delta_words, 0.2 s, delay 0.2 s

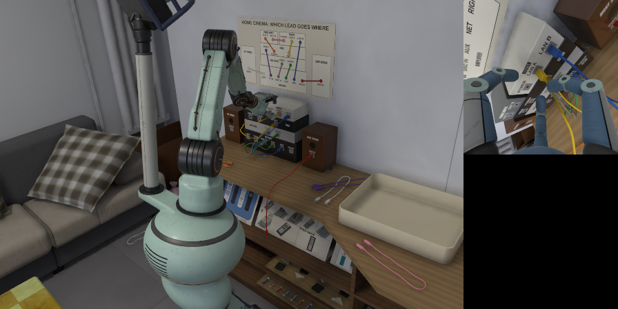R 134 659 1698, 57 57 59, -40 82 -41, 41, tips 0 -47 140, 16 10 133, -16 10 132. Base. Camera 923, -3 45 89, 100 7 0

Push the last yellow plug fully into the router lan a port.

R right 6 down 8 away 5 tipaway 0 close 1t500500500i500501500m500500500 B500500500
